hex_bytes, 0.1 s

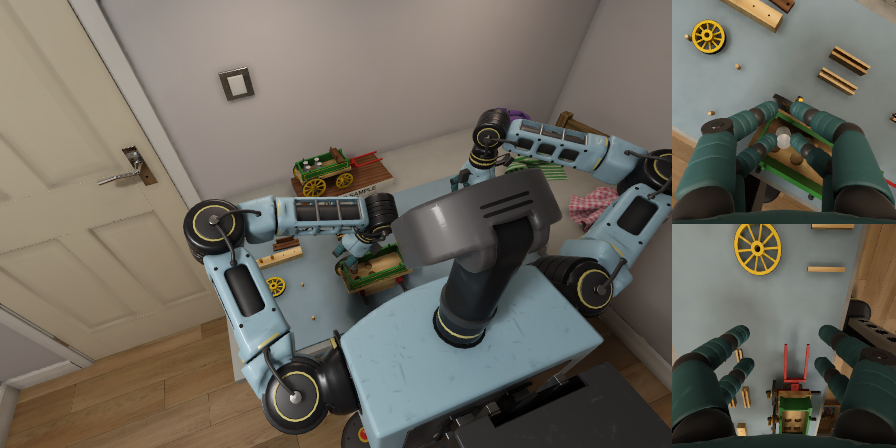R 300 644 636, 0 100 0, 35 0 -94, 64, tips 19 -40 131, 19 41 131, -19 40 131, -19 -40 131. L -23 677 518, -32 90 29, 65 -1 76, 10, tips 19 13 131, 19 -13 131, -19 -14 131, -19 14 131. Base. Camera 1629, -6 74 67, 100 8 0

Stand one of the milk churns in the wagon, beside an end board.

8008008008008008006CD8008008008008008008008008008008008007F6800822800800800E86800800800800800800800800800800800800800800800
